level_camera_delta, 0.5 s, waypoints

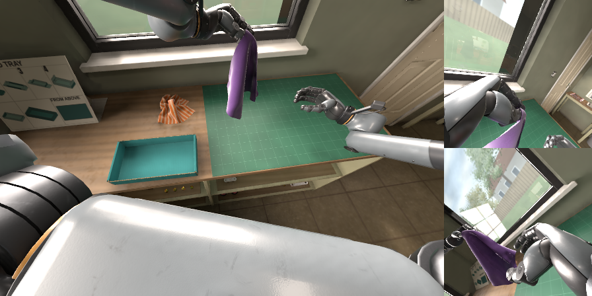R 287 374 410, -100 3 -4, -4 -4 100, 44, tips 17 16 124, 26 76 125, 6 77 124, -15 77 121. L 74 205 492, 88 47 -7, -12 8 -99, 0, tips 15 -38 124, 24 -50 125, 6 -50 124, -13 -47 121. Base. Head 10 60. Camera 1414, 0 87 50, 100 0 0

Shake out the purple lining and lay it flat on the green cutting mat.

R499500500500500500501t500499500i500500500m500500500r500499500 L506503492496505501500t503482494i499510496m500503498r500500500 B500500500 E499500
